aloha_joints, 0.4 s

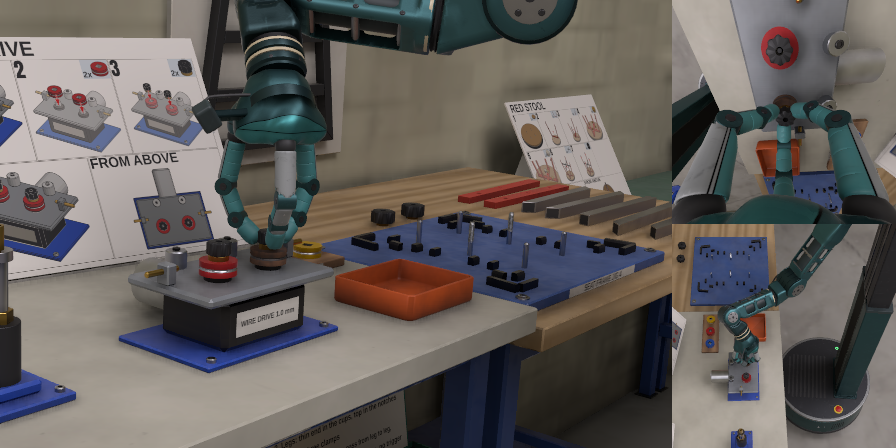R joints -37 31 64 38 -109 74, 394 315 107, 0 0 -100, 87 -49 0, 16, tips 0 -15 152, 16 9 153, -14 8 152. Torso joints 842. Camera -408 1066 356, 67 -71 -21, -72 -70 6
[-0.643, 0.536, 1.117, 0.666, -1.899, 1.291, 0.11, 0.000, -0.015, 0.152, 0.016, 0.009, 0.153, -0.014, 0.008, 0.152, 0.842]

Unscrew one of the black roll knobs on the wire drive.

[-0.639, 0.524, 1.141, 0.680, -1.868, 1.356, 0.15, 0.000, -0.019, 0.152, 0.019, 0.011, 0.152, -0.017, 0.010, 0.151, 0.842]
